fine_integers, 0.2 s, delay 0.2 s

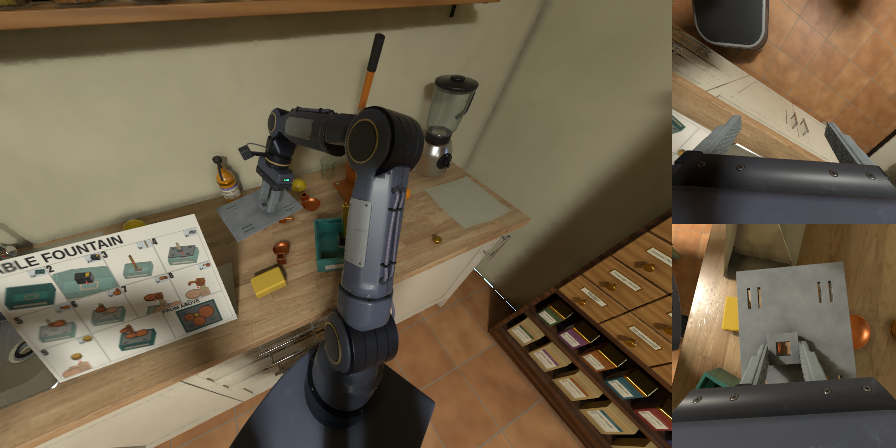R 468 -344 181, 12 43 -89, 97 -25 1, 38. L 392 398 213, 0 0 -100, 0 100 0, 110. Base. Head -54 48. Camera 19 -64 639, 39 -54 -74, -81 -59 0
46819,-34449,18052,-22200,-17271,-5298,3782,39202,39770,21305,0,-31392,0,11000,0,0,0,-9422,8371

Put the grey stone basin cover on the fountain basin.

43108,-34754,20805,-19641,-19644,-4790,133,39189,39789,21306,0,-31403,4,11000,7,4,5,-9416,8371
